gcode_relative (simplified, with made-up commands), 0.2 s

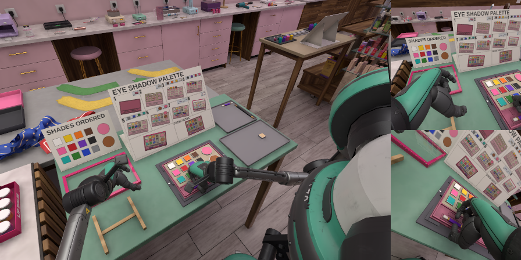R 380 -115 13, 0 0 -100, 90 -44 0, 7, tips 18 31 106, 19 60 108, 6 45 65, -10 42 57, -21 41 52. L 539 31 107, -20 -53 -82, -94 35 0, 45, tips 15 -6 124, 15 -87 126, 6 -44 74, -10 -40 66, -22 -39 59. Base. Camera 171 262 658, 39 -65 -66, -85 -53 3

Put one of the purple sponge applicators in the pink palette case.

T1 G91 G1 X0.0 Y0.0 Z0.0 A0.0 B0.0 C0.0 S7.9
T1 M100 (thumb) -1.4 1.2 -0.2
